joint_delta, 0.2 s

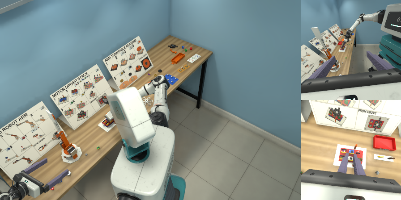R joints 77 80 -104 110 -133 52 72, 479 -462 50, 47 -19 -86, -38 -93 0, 19. L joints 62 41 -37 86 -55 90 -54, 464 96 359, -20 -89 -41, -98 20 4, 128. Torso joints 377. Base. Camera -179 499 1403, 23 -65 -72, -96 -29 -4

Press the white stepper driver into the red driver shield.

R499501500501501499500515
